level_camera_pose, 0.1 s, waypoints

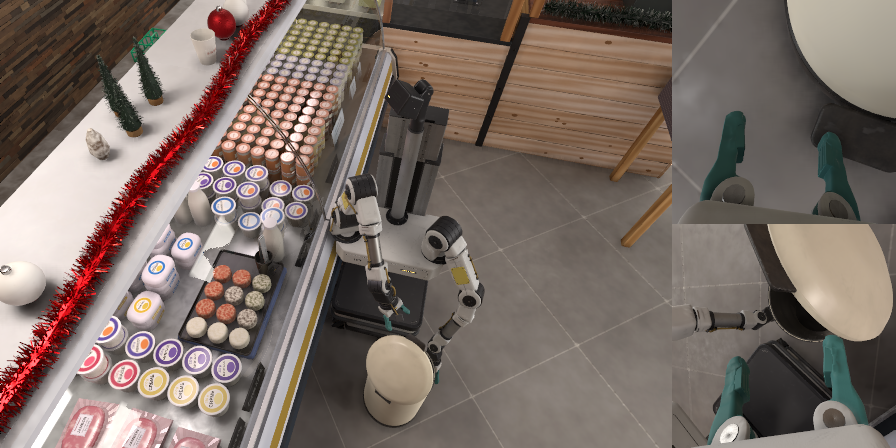R 256 1441 701, 42 88 -22, -75 20 -63, 72. L 462 1963 683, -7 92 -39, -79 19 58, 71. Camera 2007, 2 79 61, 100 -3 0
R564860425542588478425520437072 L615991421493592461421519558071

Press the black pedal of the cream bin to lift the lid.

R555853422544587477422524442072 L615987421492592461421518558071
